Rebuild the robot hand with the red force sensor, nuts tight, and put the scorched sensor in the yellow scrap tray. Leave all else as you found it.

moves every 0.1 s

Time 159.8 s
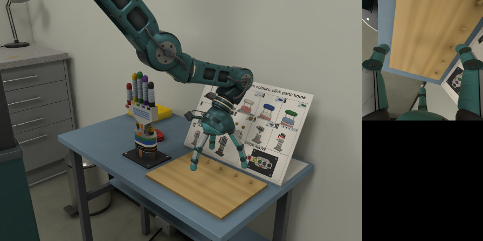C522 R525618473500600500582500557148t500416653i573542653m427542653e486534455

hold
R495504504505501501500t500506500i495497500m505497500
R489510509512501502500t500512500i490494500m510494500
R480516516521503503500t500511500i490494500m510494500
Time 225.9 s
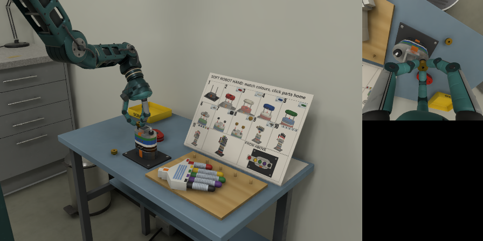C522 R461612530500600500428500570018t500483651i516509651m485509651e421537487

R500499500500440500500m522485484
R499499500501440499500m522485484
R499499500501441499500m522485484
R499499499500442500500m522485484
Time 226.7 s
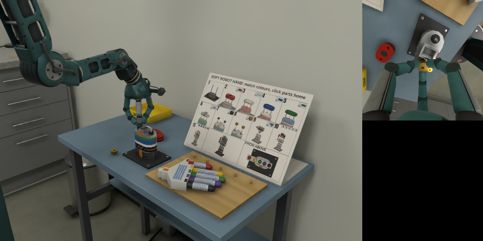C522 R461611530501600500425500434018t500483651i515509651m484509652e411547464

Ri501500500m499500500
Rt500498500i501501500m499500499
Rt500498500i502501500m499500499
Rt500497500i503502500m498501499
Rt500491500i507504500m492504500
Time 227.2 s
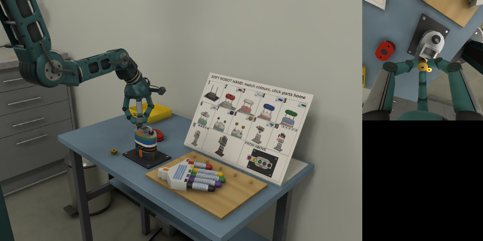C522 R461611530501600501425501434024t500480652i518510652m482510652e411547463

hold
Rt500493501i505503501m495503501
Ri503502501m498501501
R499500500500513500500
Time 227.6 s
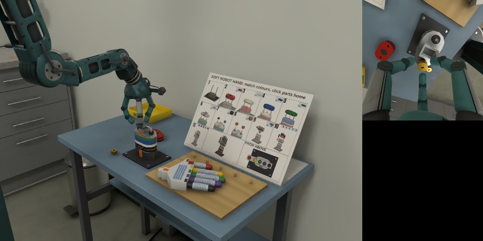C522 R461611530500600501425501434039t500472652i524514652m475514652e411547463

R499499500500532501500
R500498501500546500500
R500499501500554500500
R500500501500557500500
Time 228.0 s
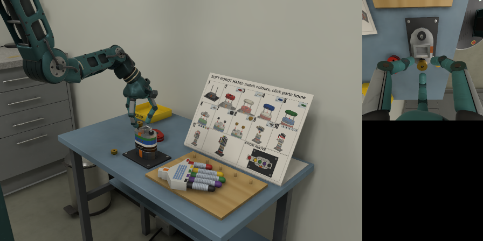C522 R461611530500600501403500475041t500471653i525514653m475514653e412546469

R501500501499558500500
R501499501499559500500
R500499501499559500500
R500500501500558500500
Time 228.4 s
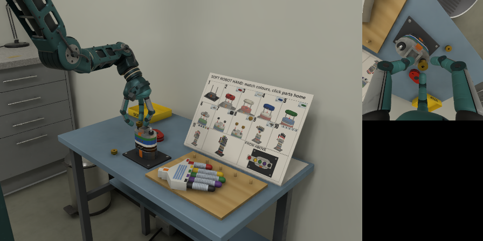C522 R461611530501600501423500564041t500471653i525514653m475514653e418540483

R500500500500558501500
R500500500500558501500
R500499500499558501500
R500499500499558501500
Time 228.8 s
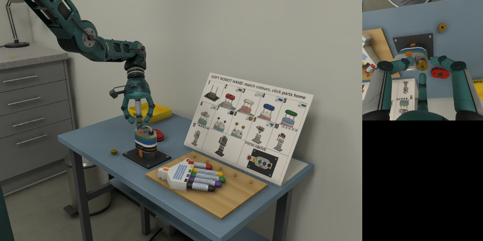C522 R461611530501600500495500600041t500471653i525514653m475514653e428530494

R501499500500558501500
R501499499501558501500
R500500499501558501500
R500500499500558501500
